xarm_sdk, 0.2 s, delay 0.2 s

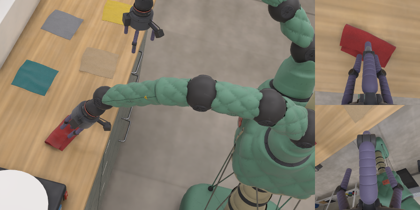R 628 -124 213, 0 0 -100, 0 -100 0, 102. L 777 203 33, 47 2 -88, 52 -81 26, 33. Camera 461 1204 1494, 2 -64 -77, -97 -21 15
right.set_servo_cartesian([628.3, -124.2, 212.9, 180.0, 0.1, 0.0])
right.set_gripper_position(849)
left.set_servo_cartesian([776.6, 203.2, 33.3, 163.7, -23.3, 39.1])
left.set_gripper_position(273)

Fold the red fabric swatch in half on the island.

right.set_servo_cartesian([628.4, -124.1, 212.9, 180.0, 0.1, 0.0])
right.set_gripper_position(850)
left.set_servo_cartesian([776.3, 202.8, 16.8, 163.8, -23.2, 40.3])
